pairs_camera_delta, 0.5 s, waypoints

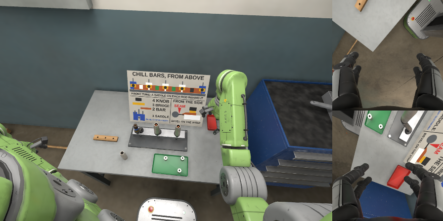R 216 54 709, 1 58 82, -38 -75 53, 82, tips 18 -50 147, 18 48 147, -18 48 147, -18 -48 147. L -500 216 623, 0 57 82, 58 67 -46, 126, tips 18 74 147, 18 -74 146, -18 -74 146, -18 74 147. Base. Head 5 55. Camera 1653, 0 -57 -82

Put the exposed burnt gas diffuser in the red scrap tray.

R: position x=-108 y=-17 z=+7 rotation rx=+0.3 ry=-10.2 rz=-13.7 grip=-11 thumb thumb_x=+0 thumb_y=+6 thumb_z=+0 index index_x=+0 index_y=-5 index_z=+0 middle middle_x=+0 middle_y=-5 middle_z=+0 ring ring_x=+0 ring_y=+5 ring_z=+0 | L: position x=+0 y=+0 z=+0 thumb thumb_x=+0 thumb_y=+0 thumb_z=+0 index index_x=+0 index_y=+1 index_z=+0 middle middle_x=+0 middle_y=+0 middle_z=+0 ring ring_x=+0 ring_y=+0 ring_z=+0 | base forward=+0 left=+0 turn_left=+0.0
